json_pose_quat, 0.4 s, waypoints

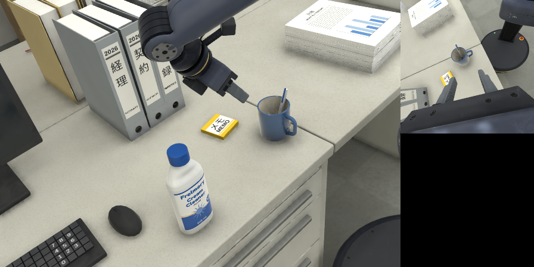R 498 -81 236, -41 -41 -81, -63 77 -7, 53. Camera 438 602 706, 16 -75 -64, -98 -7 -17
{"arm": {"position": [0.498, -0.081, 0.236], "rotation": [0.274, 0.309, -0.901, 0.132], "gripper": 0.053}}

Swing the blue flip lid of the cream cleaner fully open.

{"arm": {"position": [0.543, -0.009, 0.253], "rotation": [0.123, 0.345, -0.923, 0.115], "gripper": 0.059}}
